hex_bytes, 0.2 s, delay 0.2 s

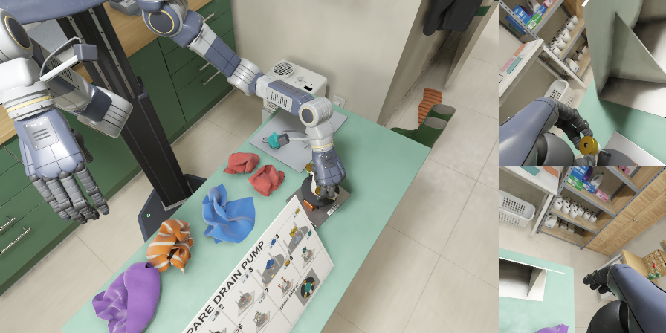R -296 439 284, 0 100 0, 44 0 -90, 96, tips 15 -12 123, 21 106 124, 4 106 125, -13 107 122, -28 104 102. L 149 824 477, 1 100 0, -29 1 96, 14, tips 14 -31 123, 25 -64 125, 5 -57 124, -10 -43 56, -22 -42 51. Base. Camera 966, -6 82 57, 100 7 0

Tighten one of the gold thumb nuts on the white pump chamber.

7FC8028018008008000008008008008008008008008008008008008008008008007FC7FC80680680088FFFB8257EB80A7F18437EE7FF82A7FB800800800800800800800800800
